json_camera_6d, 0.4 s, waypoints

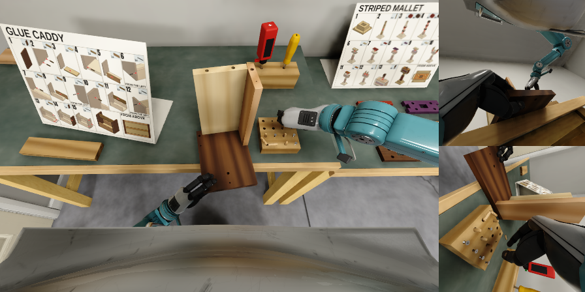R 207 -83 572, 10 -20 97, -99 -14 7, 4, tips 15 32 124, 16 60 125, 6 43 74. L -24 109 570, 82 -47 34, -7 51 86, 14, tips 25 -34 123, 21 -63 126, 4 -63 126. Base. Head 0 62. Camera 1365, 0 -47 -88
{"right": {"position": [0.207, -0.083, 0.572], "rotation": [-0.122, 0.969, 0.215, -0.987, -0.141, 0.073], "gripper": 0.004, "thumb": [0.015, 0.032, 0.124], "index": [0.016, 0.060, 0.125], "middle": [0.006, 0.043, 0.074]}, "left": {"position": [-0.024, 0.109, 0.570], "rotation": [0.574, 0.725, -0.381, -0.073, 0.508, 0.858], "gripper": 0.014, "thumb": [0.025, -0.034, 0.123], "index": [0.021, -0.063, 0.126], "middle": [0.004, -0.063, 0.126]}, "base": [0.000, 0.000, 0.000], "head": [-0.001, 1.081]}

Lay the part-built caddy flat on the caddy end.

{"right": {"position": [0.207, -0.083, 0.572], "rotation": [-0.122, 0.969, 0.215, -0.987, -0.141, 0.073], "gripper": 0.006, "thumb": [0.015, 0.032, 0.124], "index": [0.015, 0.061, 0.125], "middle": [0.006, 0.043, 0.074]}, "left": {"position": [-0.024, 0.109, 0.570], "rotation": [0.575, 0.721, -0.387, -0.069, 0.514, 0.855], "gripper": 0.025, "thumb": [0.023, -0.027, 0.124], "index": [0.020, -0.069, 0.126], "middle": [0.004, -0.070, 0.126]}, "base": [0.000, 0.000, 0.000], "head": [-0.002, 1.080]}
